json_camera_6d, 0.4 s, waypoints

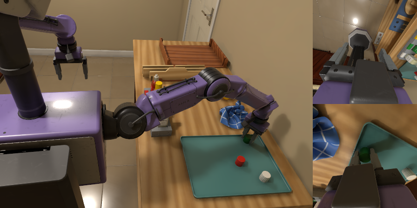R 434 160 1057, -8 75 65, 66 53 -53, 32. L -351 -120 945, -8 76 65, 98 -5 19, 94. Base. Camera 801, 8 -76 -65
{"right": {"position": [0.434, 0.160, 1.057], "rotation": [0.748, -0.386, 0.540, 0.659, 0.531, -0.532], "gripper": 0.032}, "left": {"position": [-0.351, -0.120, 0.945], "rotation": [-0.177, -0.653, 0.736, 0.981, -0.055, 0.187], "gripper": 0.094}, "base": [0.000, 0.000, 0.000]}

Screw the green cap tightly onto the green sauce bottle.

{"right": {"position": [0.398, 0.114, 1.030], "rotation": [0.608, -0.481, 0.632, 0.790, 0.448, -0.419], "gripper": 0.001}, "left": {"position": [-0.351, -0.120, 0.945], "rotation": [-0.177, -0.653, 0.736, 0.981, -0.055, 0.187], "gripper": 0.094}, "base": [0.000, 0.000, 0.000]}
